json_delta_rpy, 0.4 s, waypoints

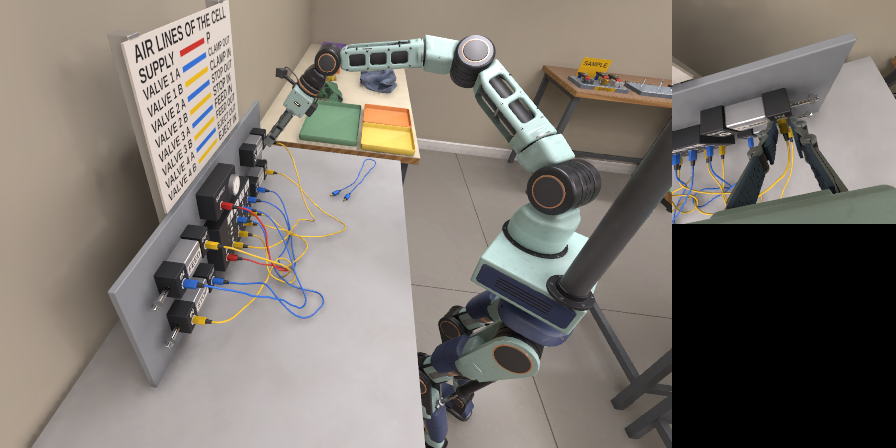R 767 176 202, 45 31 -84, 56 -83 0, 24. Base. Camera 3 850 692, 46 -63 -62, -76 -64 8

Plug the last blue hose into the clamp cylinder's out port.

{"arm": {"position": {"x": -10.1, "y": -5.4, "z": 12.3}, "rotation": {"roll": 0.1, "pitch": 0.0, "yaw": 0.4}, "grip": 0.18}, "base": {"forward": -0.1, "left": -0.1, "turn_left": 0.0}}
